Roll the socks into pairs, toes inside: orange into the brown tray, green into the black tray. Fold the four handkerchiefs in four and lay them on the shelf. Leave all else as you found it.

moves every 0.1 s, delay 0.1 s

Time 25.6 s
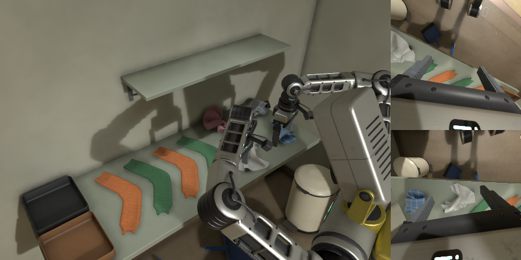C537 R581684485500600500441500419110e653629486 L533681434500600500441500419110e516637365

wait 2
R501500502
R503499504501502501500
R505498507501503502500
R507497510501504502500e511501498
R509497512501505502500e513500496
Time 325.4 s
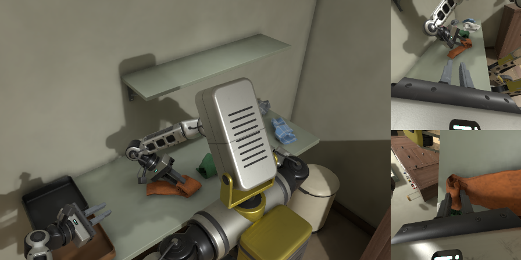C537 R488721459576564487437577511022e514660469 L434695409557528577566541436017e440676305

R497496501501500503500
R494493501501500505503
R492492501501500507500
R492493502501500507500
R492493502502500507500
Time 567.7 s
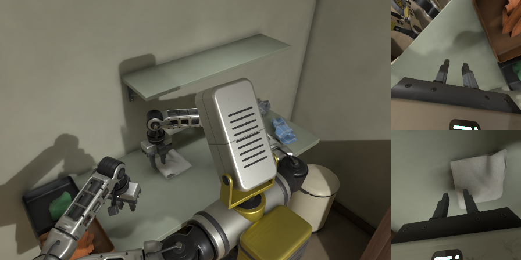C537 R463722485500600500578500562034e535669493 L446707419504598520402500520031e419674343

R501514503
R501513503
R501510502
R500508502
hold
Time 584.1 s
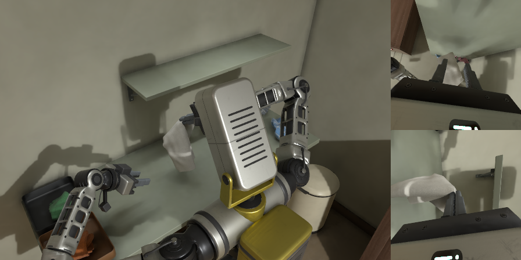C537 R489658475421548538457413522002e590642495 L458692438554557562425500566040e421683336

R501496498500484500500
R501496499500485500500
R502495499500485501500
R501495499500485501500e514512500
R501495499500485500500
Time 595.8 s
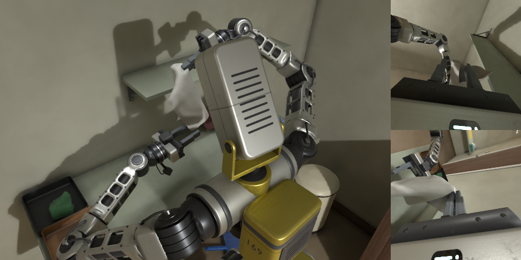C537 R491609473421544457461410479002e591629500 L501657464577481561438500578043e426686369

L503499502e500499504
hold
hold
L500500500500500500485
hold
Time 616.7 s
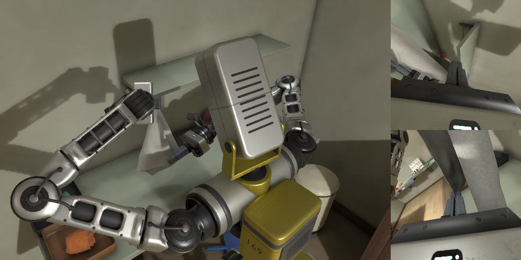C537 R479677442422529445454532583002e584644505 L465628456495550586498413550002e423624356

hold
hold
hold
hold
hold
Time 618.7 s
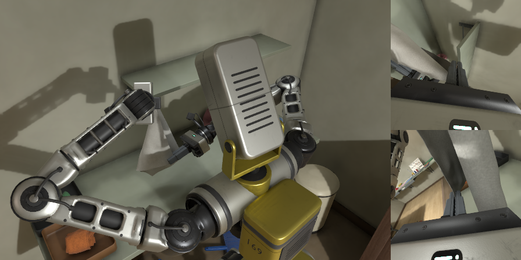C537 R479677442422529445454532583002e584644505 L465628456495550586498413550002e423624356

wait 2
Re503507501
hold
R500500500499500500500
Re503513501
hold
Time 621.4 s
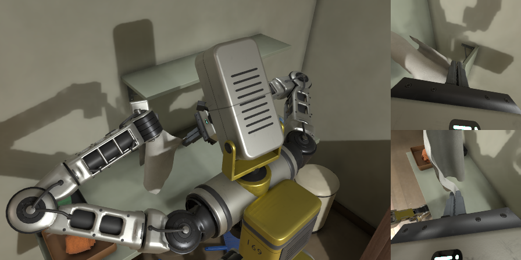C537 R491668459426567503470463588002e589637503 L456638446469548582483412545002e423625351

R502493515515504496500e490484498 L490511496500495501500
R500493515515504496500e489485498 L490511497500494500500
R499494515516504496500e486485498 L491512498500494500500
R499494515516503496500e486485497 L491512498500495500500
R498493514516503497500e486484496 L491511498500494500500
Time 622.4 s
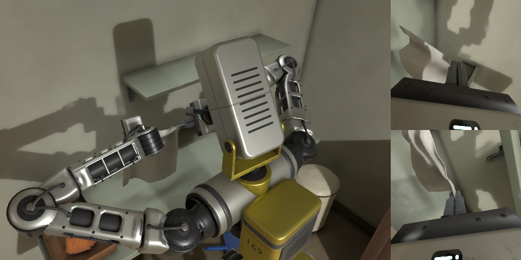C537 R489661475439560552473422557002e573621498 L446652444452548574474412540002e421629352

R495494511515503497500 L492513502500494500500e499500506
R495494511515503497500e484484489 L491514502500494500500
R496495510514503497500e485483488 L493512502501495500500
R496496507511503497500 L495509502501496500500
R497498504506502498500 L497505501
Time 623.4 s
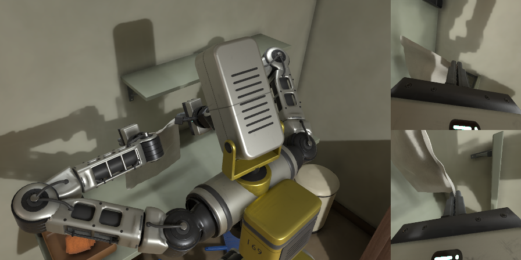C537 R486658480445547569471412537002e564613493 L442658445446547570471412537002e421631356

hold
hold
hold
hold
hold
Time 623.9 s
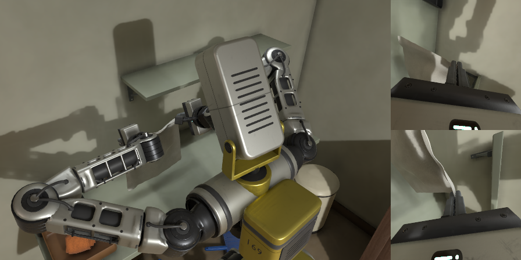C537 R486658480445548569471412538002e564613493 L442658445446547570471412537002e421631356

hold
hold
hold
hold
hold
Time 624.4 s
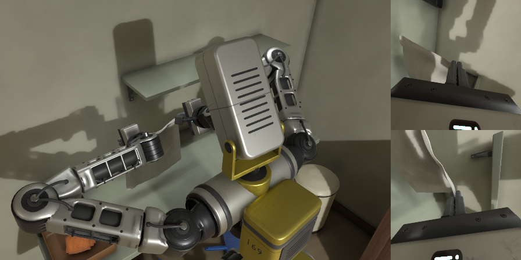C537 R486658480445548569471412538002e564613493 L442658445446547570471412537002e421631356

hold
hold
R501505499499500499500 L500505499498500499500
R502512499497500497500 L500511498496500497500
R502519499496499496500 L500518498495499496500
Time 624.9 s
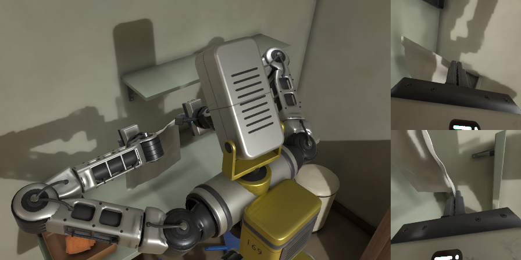C537 R487660480446550568469413539002e563614494 L442660445447550568469413539002e420631356

R502523500495499496500 L500522498494499496500
R500523502496500497500 L499523501496500497500
R498523503497500498500 L497523504497500498500
R495521506 L495522506
R493519510 L493519509
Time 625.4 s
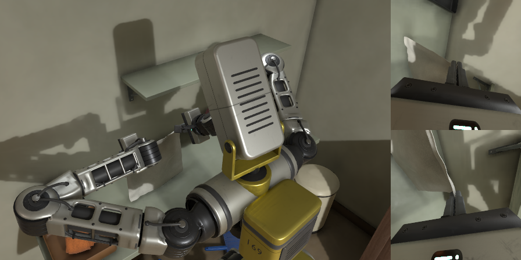C537 R486674482449557564465418545002e561621497 L441674446449557564465418545002e419636359

R491517512 L491517512
R490516513e496507502 L490515513
R489514514 L489514514
R488513514 L488513515e499505505
R488513515 L489513515e499503505
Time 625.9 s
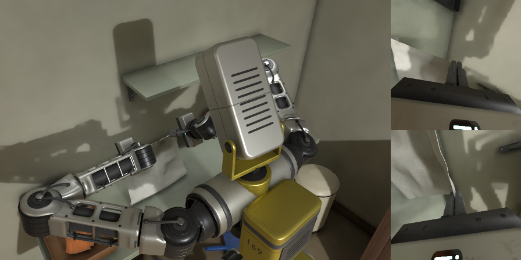C537 R479682489449557564465418545002e559626498 L435682454449557564465418545002e418641362

R489513515 L489512515
R489512515500500500500 L489513515
R489513515 L489513515
R489513515 L488512515
R488512515 L488512515
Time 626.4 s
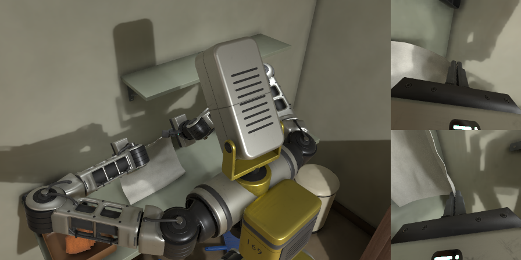C537 R474689497449557564465418545002e557631500 L429689462449557564465418545002e418644367

R488512515 L488512515
R489512516 L489512515
R489512516 L488512515
R488512515 L488512515500500499500
R488511515499500500500 L488511515
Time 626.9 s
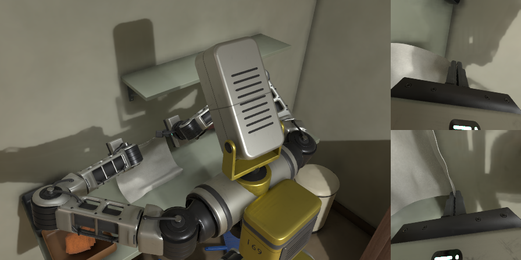C537 R467696506449557564465418545002e554636501 L422696470449557564464418545002e419648372

R488511516e493505499 L489511516e502502511
R488511516 L489511516499501500500
R489511515500500499500 L488511515
R491509512 L490509512499500499500
R493506508 L494506508
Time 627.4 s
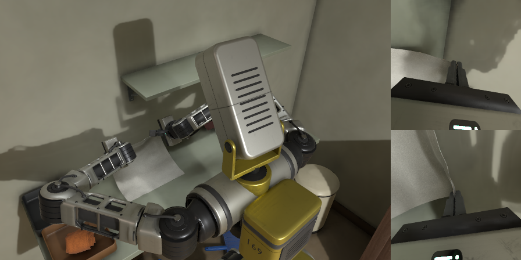C537 R460702514450558564464419546002e550640500 L415702478450559563464419547002e420650378

R497503504499500500500 L497503504
hold
hold
hold
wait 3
R502502497 L502502497
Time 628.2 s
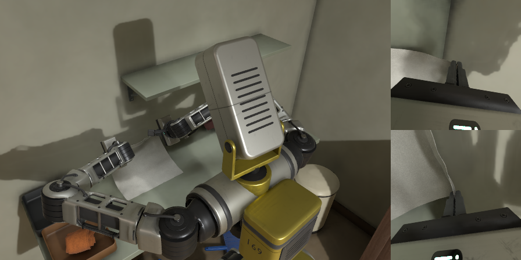C537 R460702515450559563464419546002e550641500 L415702479450559563464419547002e420651378

R505505493500500499500 L505505493499500499500
R509508489499500498500 L509508488
R511510486498500498500 L512510485499500498500
R513509484498500499500 L513509484498500498500
R513508483498500499500 L513507483
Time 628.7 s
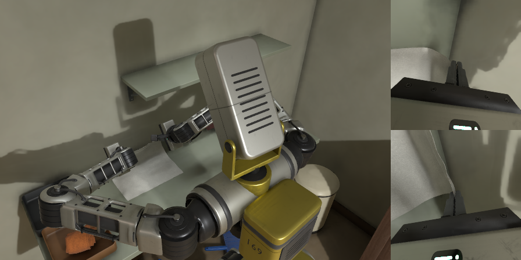C537 R465706508451561562462421548002e551642501 L420706473451561562462421548002e419653375

R513506483498500498500 L513506483498499499500
R513505482e501497500 L513506483498500498500e499498494
R513506483498500498500 L513506483498500498500
R513509483498500498500 L513508483498500498500
R512511484497500498500 L512511484497500498500
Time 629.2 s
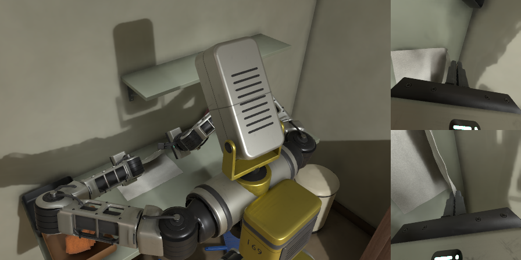C537 R472710499453565560460424551002e552642501 L428710463453565560460424551002e418653371

R512513485497500498500 L511513485497500498500
R511514486498500498500 L511515486497500498500
R510516487498500498500 L510516487497500498500
R509517488497500498500 L509517488498500498500
R508517489498500498500 L509518489498500499500
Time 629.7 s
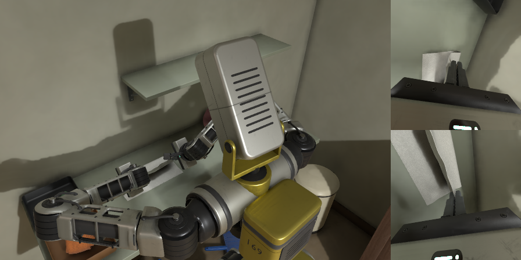C537 R478718491455569557457428554002e552647501 L433718456456569557457428554002e418657369

R506515491 L506514492498500499500
R504511494499500499500 L504510495
R502506497 L502506497
Re499497500
hold
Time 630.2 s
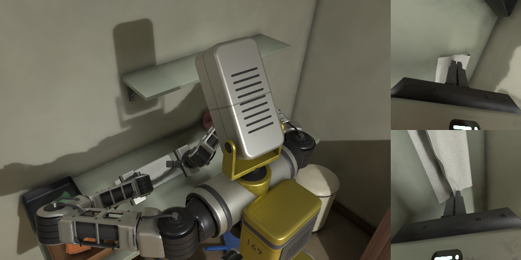C537 R480723489456571556456429555002e550649501 L435723453456571556456429556002e418660369

hold
R502505498 L501505498
R504509496499500500500 L502509495
R504509495 L502509493
R504507496500500500510 L502506493500500500510
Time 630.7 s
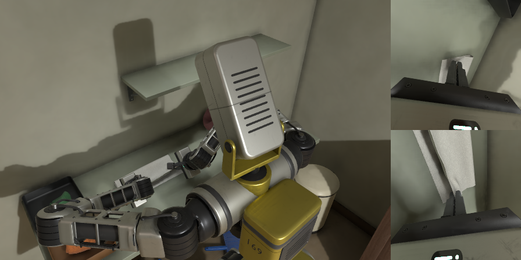C537 R482726487456571555456430556002e550651501 L436726451456571556456429555004e418661368

R502503498500500500507 L501503497500499500507
R500500500499500499506 L500501500
R498499503 L498499502499500499507
R498499503500500500500 L498497503
L499498502500500500500e499494502
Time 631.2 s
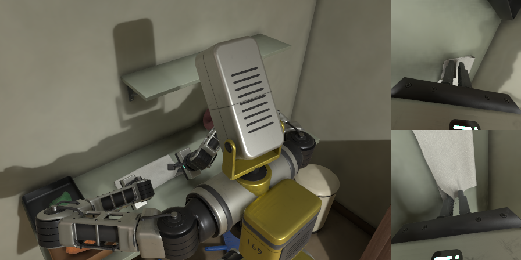C537 R481726487456571555456429556014e550651501 L436726451456571555456430556014e418661368

R500500500 L500499500e499495501
R505498494 L504498494e499498497
R509496489 L508497489e499501494
R510493487 L510493487e499499494
R510491487 L511490486
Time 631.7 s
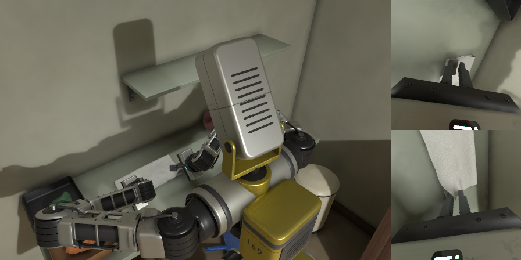C537 R484724483456571555456429556014e550651501 L439724447456571555456429555014e418660366

R510488486 L511488486
R509486487 L509486488
R506490493 L506491493
L502497498
R500500500 L500500500
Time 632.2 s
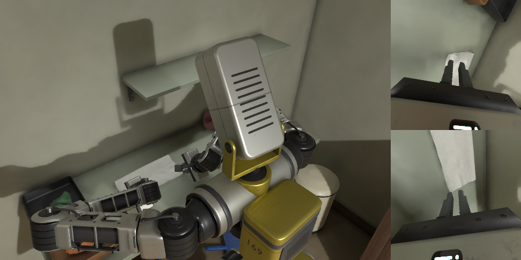C537 R488719479456571555456429556014e550649501 L443719442456571555456429555014e418658364

hold
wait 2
R502499502497499501500 L501499506498500498500
R505498505493498503504 L503498513496500497506
R507496508489497505500 L505496521494501496500
R509495510486496506505e548491507 L505496526492500494503
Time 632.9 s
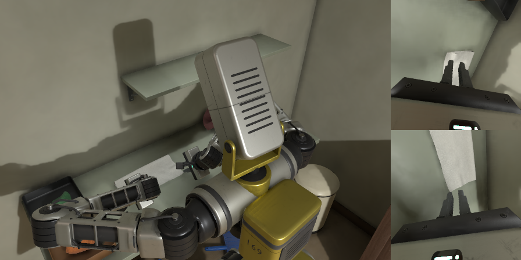C537 R490718480452574547457433561018e560647504 L444718448459576551453435559020e418656369

R509494510485496506500e553493505 L506495527492500493500
R508495510485496506500e551497501 L508496527492501493503
R506496510485496506500 L509497527492500494500
R505497510485497506505 L509498526492500494504
R504498509485497507500 L508498525492500494500
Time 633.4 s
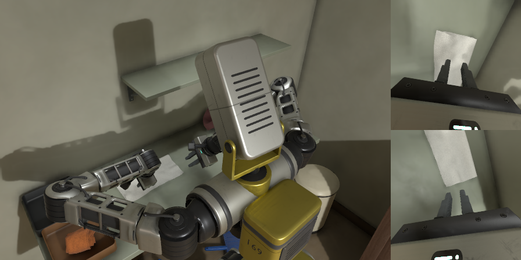C537 R494716486442578523459447574026e586645504 L448716461469586540446449568031e422653385

R503498508485497507500 L509498525493500495503
R503499508485497506500e526504494 L510500524494500495500
R502500508484497506505e520508494 L511500523494500495503
R501501507484497506500e515508495 L511501522494500495500e514500524
R501501508485498506500e511508496 L511501521495500496503e515498524
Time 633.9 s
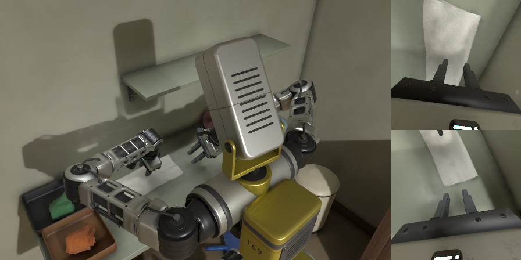C537 R495715491432573494460469586030e600648501 L453716476479594526441466574037e430653399

R500501508485499506500e507511498 L511501521495500496500
R499502508485498505504e508517498 L512501520495501496503
R499503509485498505500 L512503521495501496500
R498503509485497506500 L512504522494500495500
R495503510486496507500 L513503524493500495500
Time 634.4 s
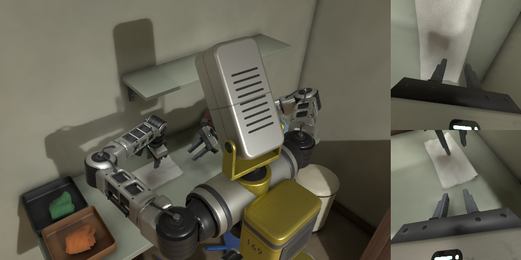C537 R495716496425561473459491591034e603658500 L460717488488598516440480577043e441654412

R493504511486496508500 L512506524492500494500
R491504509490496507500 L509510519494500495500
R490504506495495506500 L505512513496500496500
R493502502 L501508506
R497501501499499501500 L500503502499499500500
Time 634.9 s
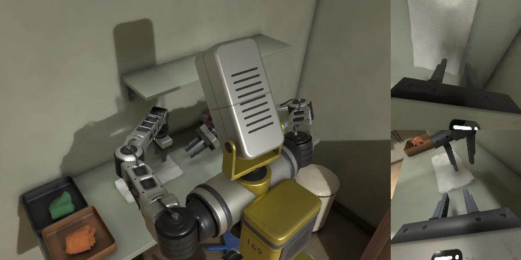C537 R491718500422547458452500588034e597667501 L464722497496600506439493579043e456659423

hold
R500500500
hold
L499502501
L499504501500500499500
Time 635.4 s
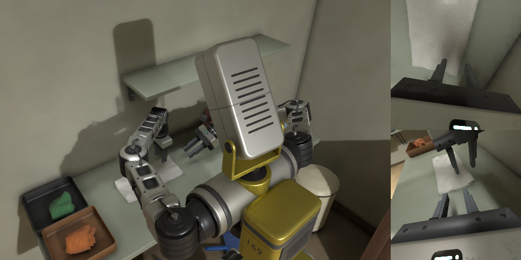C537 R490718500422547458452500588034e597667501 L464722497496600505438493578043e456659423

L499507501499500498500
L499509502498500498500
L499510502498500499500
L499510502498500499500
L498508501498500499500
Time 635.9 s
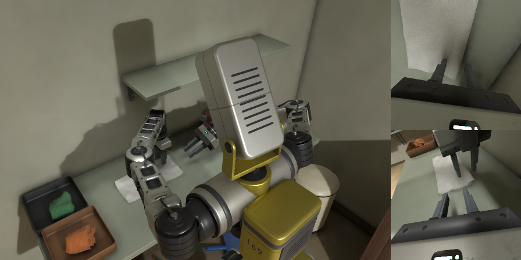C537 R490718500422547458452500588034e597667501 L463728498499600501438498578043e462662425

L499505501499500499500
L499503500
L500501500
hold
hold
hold
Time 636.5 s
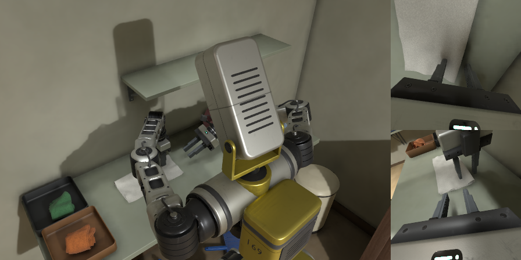C537 R490718500422547458452500588034e597667501 L463729498500600501438499578043e464663426

L500501500
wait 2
L500501500
hold
L501501500499500500491
L501501499
L502501498500500500484
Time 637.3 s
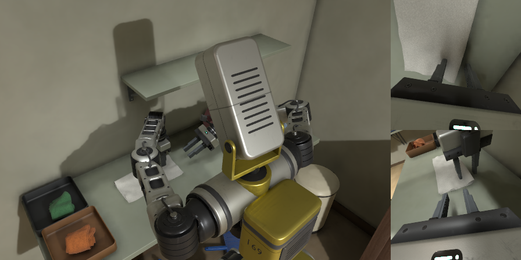C537 R490718500422547458452500588034e597667501 L463729498500600500438500578033e465664426

L502501497
L502501496500500500491
L502501496
L502501497500500500493
L503501497
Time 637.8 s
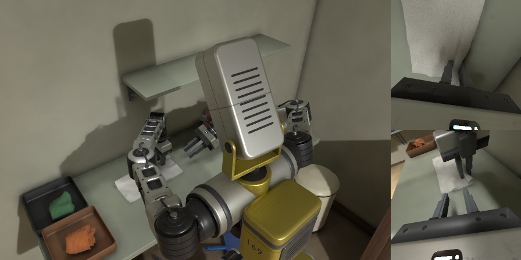C537 R490718500422547458452500588034e597667501 L464729496500600500438500578013e460664425

L503502497500500500493
L502502496500500500493
L502502496500500499495
L502502498500500499495
L502502499500500500495
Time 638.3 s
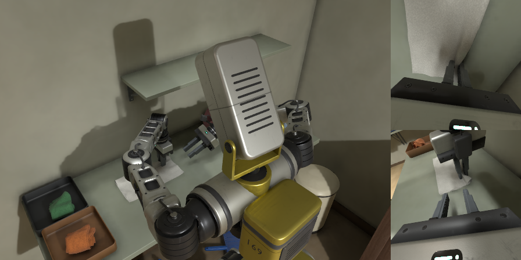C537 R490718500422547458452500588034e597667501 L465729495500600501438499579009e458664423

hold
hold
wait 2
L501499500500500499500
L501495499501500498500
L501490499502500497500
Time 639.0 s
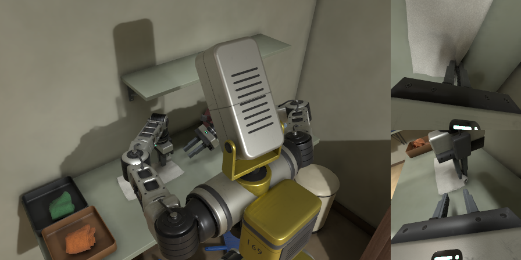C537 R490718500422547458452500588034e597667501 L466728494501600501438499578008e456663423

L502486498504500497500
L502485497505500496500
L503486497506500496500
L503487496506500497500
L504487494507499497500
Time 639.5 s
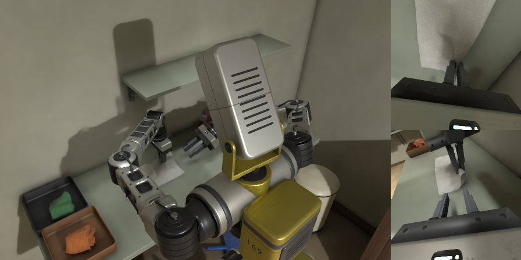C537 R490718500422547458452500588034e597667501 L467721493507599510438496578008e446661416

L505488493508499497500
L505489493508499497500
L504491494507499498500
L503495496505500499500
L501498498
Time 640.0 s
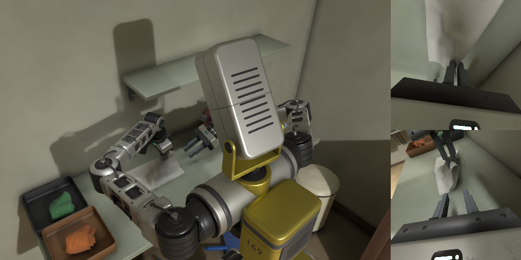C537 R490718500422547458452500588034e597667501 L470715490510596524436488576008e438660408

L500500499500500499500
L500500500
L500500500
hold
hold
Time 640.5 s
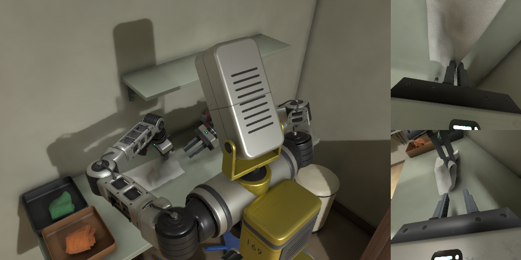C537 R490718500422547458452500588034e597667501 L470715489511596525436487576008e437660408

R497500497498499500504
R493500494496499500507
R488501491494498501500
R485502489492497501500
R484504488493498500500
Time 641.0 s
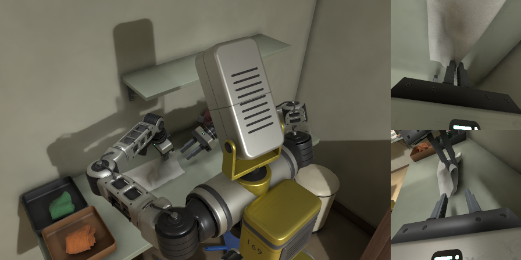C537 R485719496424541450449509586041e592670502 L470715489511596525436487576008e437660408

R484504488496498499500
R484505489
R485506490499499499500
R489507493
R492505495
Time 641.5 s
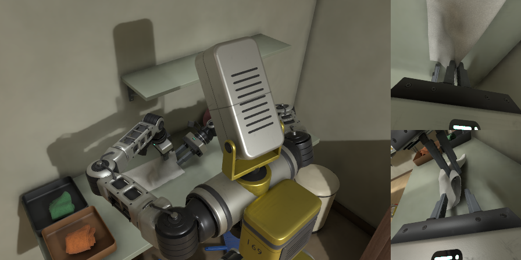C537 R478722491425541447448513584041e584673502 L470715489511596525436487576008e437660408

R496503497
hold
hold
hold
R500500500500500500460
hold
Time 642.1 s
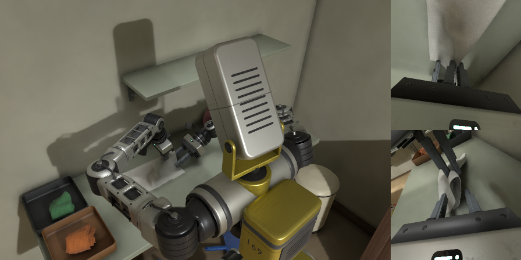C537 R477723490425541448448512584039e583674502 L470715489511596525436487576008e437660408

hold
hold
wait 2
L500500500500500500518
hold
hold
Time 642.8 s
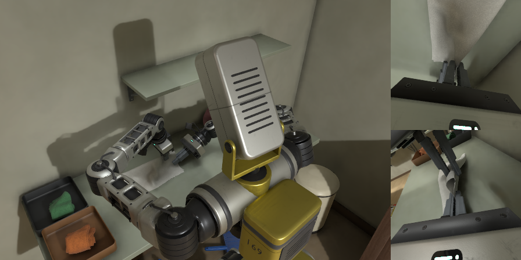C537 R477723490425541448448512584002e583674502 L470715489511596525436488576026e437660408

hold
hold
hold
L499499499502500499500
L496497498504499497500
L491493494508498495500e483501480
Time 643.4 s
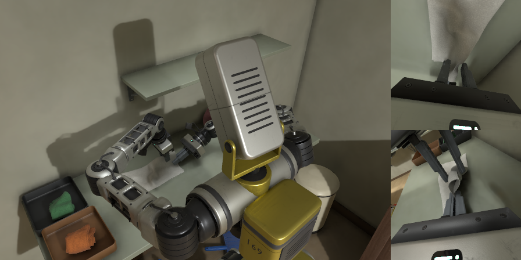C537 R477723490425541448448512584002e583674502 L469714489513595528435486575026e436661406

L487489490512498494500e476500469
L481486484512498496500e474501461
L477485478511497499500
L476485474510496502500
L476486472508495504500
